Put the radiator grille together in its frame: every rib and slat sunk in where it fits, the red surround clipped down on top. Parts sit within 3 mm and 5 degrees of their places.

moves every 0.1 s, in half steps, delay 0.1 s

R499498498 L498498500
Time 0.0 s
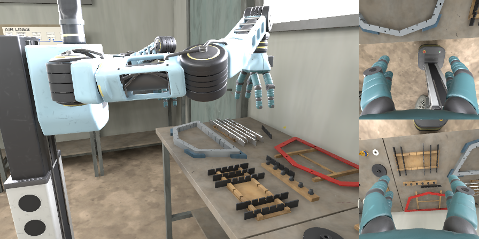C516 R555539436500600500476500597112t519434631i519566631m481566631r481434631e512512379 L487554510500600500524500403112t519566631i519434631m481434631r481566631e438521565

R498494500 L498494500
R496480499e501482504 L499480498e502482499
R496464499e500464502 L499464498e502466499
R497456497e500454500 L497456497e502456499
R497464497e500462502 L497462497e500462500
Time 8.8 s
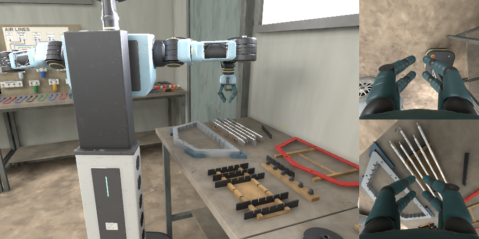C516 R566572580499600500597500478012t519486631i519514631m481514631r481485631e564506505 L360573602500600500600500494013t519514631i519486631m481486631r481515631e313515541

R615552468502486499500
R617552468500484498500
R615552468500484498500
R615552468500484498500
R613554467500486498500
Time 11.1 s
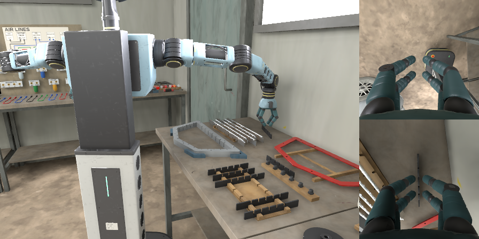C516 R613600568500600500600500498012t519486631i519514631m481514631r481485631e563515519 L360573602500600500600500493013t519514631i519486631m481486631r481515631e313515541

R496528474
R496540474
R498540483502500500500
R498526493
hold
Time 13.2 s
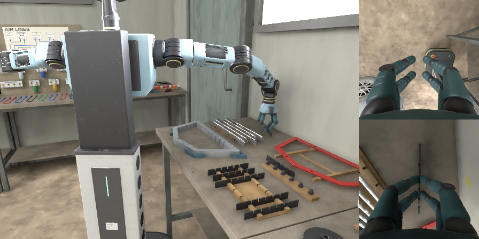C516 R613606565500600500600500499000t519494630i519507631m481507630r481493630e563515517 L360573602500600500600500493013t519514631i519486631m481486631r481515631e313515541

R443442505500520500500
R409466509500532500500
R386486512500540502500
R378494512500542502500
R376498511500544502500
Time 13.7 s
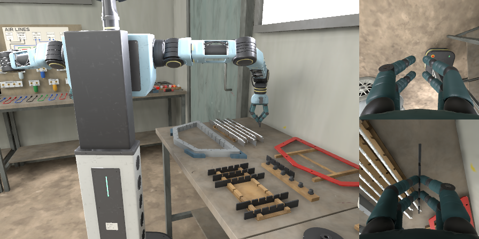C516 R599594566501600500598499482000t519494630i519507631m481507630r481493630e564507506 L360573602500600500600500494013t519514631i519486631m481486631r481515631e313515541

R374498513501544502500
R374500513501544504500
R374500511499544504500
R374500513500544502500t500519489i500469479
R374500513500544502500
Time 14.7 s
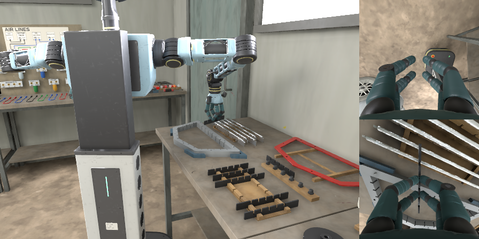C516 R542593573501600500564499423000t519494630i519508631m481507630r481493630e564506507 L360573602500600500600500493013t519514631i519486631m481486631r481515631e313515541

R380500512501544502500
R390506511501540502500
R407514509500534502500e491534564
R439526506500522500500e490528551
R468532503500512500500
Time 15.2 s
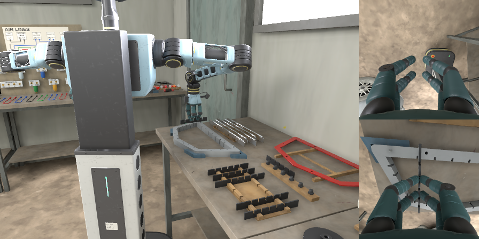C516 R516595575500600500536500407000t519494630i519508631m481507630r481493630e563515520 L360573602500600500600500493013t519514631i519486631m481486631r481515631e313515541

R490524498
hold
R500502498
Rt500518490i500469478
hold
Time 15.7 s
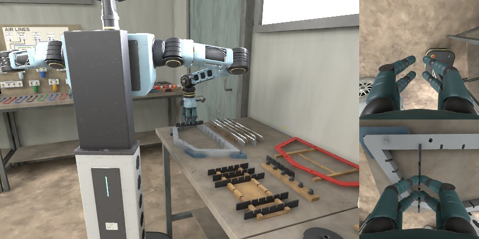C516 R512599576500600500531500405000t519494630i519508631m481507630r481493630e562518524 L360573602500600500600500493013t519514631i519486631m481486631r481515631e313514541

hold
hold
R501498496
R503500497
R503500497
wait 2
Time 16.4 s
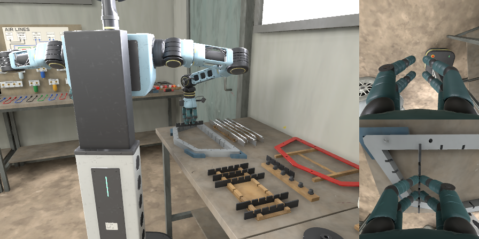C516 R513599576500600500531500405000t519494630i519508631m481507630r481493630e562517523 L360573602500600500600500493013t519514631i519486631m481486631r481515631e313514541

hold
R500502498501498494500
R500504498503496488500
R500510498501496488500
R499512498
R497510497
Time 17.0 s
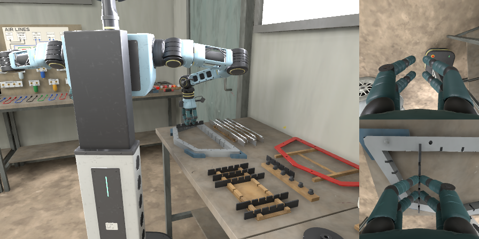C516 R513600576505600501533499406000t519494630i519508631m481507630r481493630e561519525 L360573602500600500600500494013t519514631i519486631m481486631r481515631e313514541

R497506497501500502500
R499508498501500506500
R502510499498500508500
hold
R500502498499500504500
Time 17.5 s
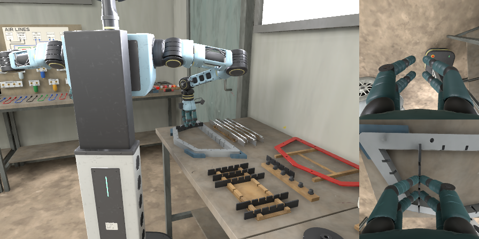C516 R512602575504600500533499406000t519494630i519508631m481507630r481493630e561519525 L360573602500600500600500493013t519514631i519486631m481486631r481515631e313514541

R500500498
hold
hold
R500508498
R500516498
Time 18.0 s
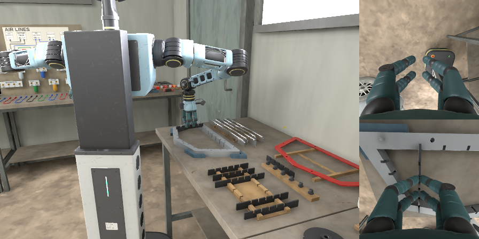C516 R513603576502600500533499406000t519494630i519508631m481507630r481493630e561519525 L360573602500600500600500493013t519514631i519486631m481486631r481515631e313514541

R500522498
R500520498
R500512498
hold
hold
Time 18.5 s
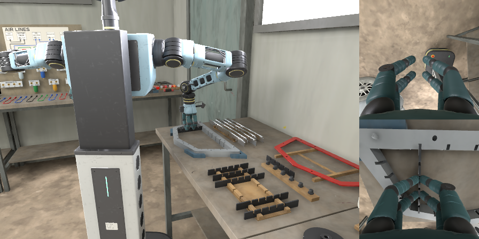C516 R513607576502600500533499406000t519494630i519508631m481507630r481493630e561521526 L360573602500600500600500493013t519514631i519486631m481486631r481515631e313514541

Rt500517491i500468477m500470480
hold
Rt500513493i500475484m500477486r500523486
Rt500505498i500491496m500492496r500508496
Rt500499500i500501500m500501500r500499500
Rt500497500i500503500m500503500r500497500
Rt500495500i500505500m500505500r500495500
Rt500494500i500505500m500506500r500495500
Ri500504500r500496500
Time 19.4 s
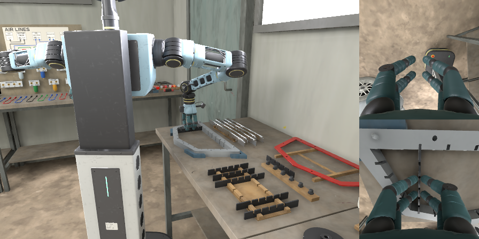C516 R513607576502600500533499406006t519489630i519512631m481511631r481489631e561521526 L360573602500600500600500493013t519514631i519486631m481486631r481515631e313514541

Ri500502500m500502500
R500496498
R500474498t500500501
R502448500500498500500
R508424508500484500500
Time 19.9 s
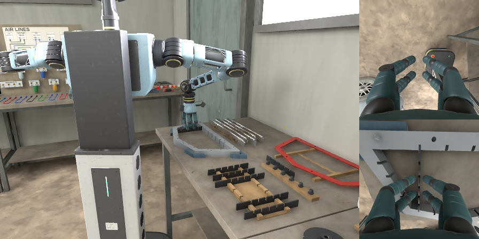C516 R513605576502600500533499406013t519486631i519515631m481514631r481486631e561520525 L360573602500600500600500493013t519514631i519486631m481486631r481515631e313514541

R518410521500466500500
R530406536500442502500
R539408551500422502500
R544418556500414502500
R543426553500418502500
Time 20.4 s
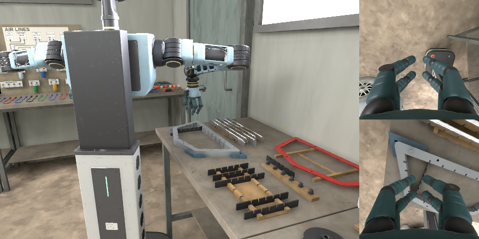C516 R519585583501600500567500425013t519486631i519515631m481514631r481486631e562514522 L360573602500600500600500494013t519514631i519486631m481486631r481515631e313514541

R535442541500432502500
R526458529500450500500
R513476515500472500500
hold
R502496500
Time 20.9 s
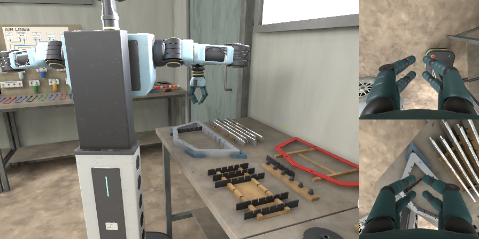C516 R525574591499600500591500460013t519486631i519515631m481514631r481486631e562512524 L360573602500600500600500493013t519514631i519486631m481486631r481515631e313514541

hold
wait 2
B500500495
B500500485
B500500474
R500500498 B500500464
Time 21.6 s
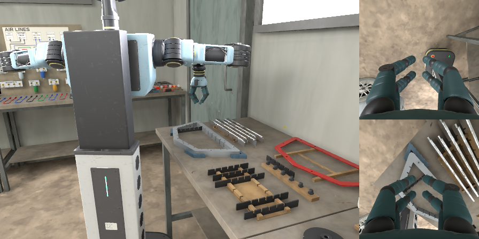C516 R527574589500600500591500458013t519486631i519515631m481514631r481486631e563512522 L362573603500600500600500492013t519514631i519486631m481486631r481515631e314514544

B499501454
B499501445
B499500438
B500500432
B500501427
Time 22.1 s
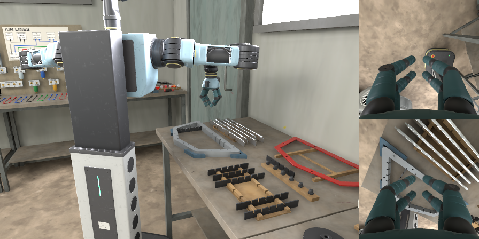C516 R540574573500600500583500444013t519486631i519515631m481514631r481486631e565512498 L380573613500600500597500476013t519514631i519486631m481486631r481515631e324514565

B499501423
B499501422
B499501422
B499500424
B499500427
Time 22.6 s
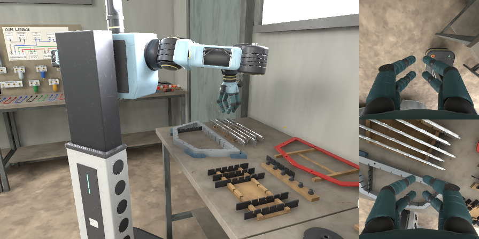C516 R558574536499600500561500421013t519486631i519515631m481514631r481486631e559512460 L418573624500600500585500447013t519514631i519486631m481486631r481515631e348514594

B499501431
B499501437
B500500445
B500500453
B500500462
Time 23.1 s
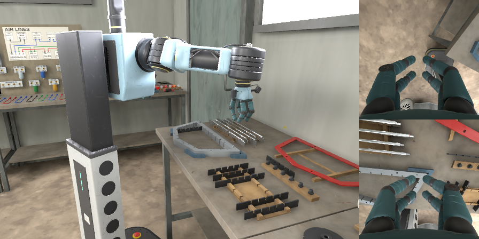C516 R564574504499600500539500408013t519486631i519515631m481514631r481486631e546512430 L451573624500600500569500427013t519514631i519486631m481486631r481515631e375514612

B499500472
B499500484
B500500494
hold
hold
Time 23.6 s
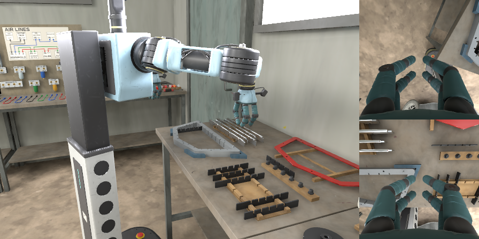C516 R564574492500600500531501405013t519486631i519515631m481514631r481486631e539512420 L462573622500600500562500421013t519514631i519486631m481486631r481515631e386514616

hold
hold
R499500496500498500500
R510506492502482500500
R522516485502462500500
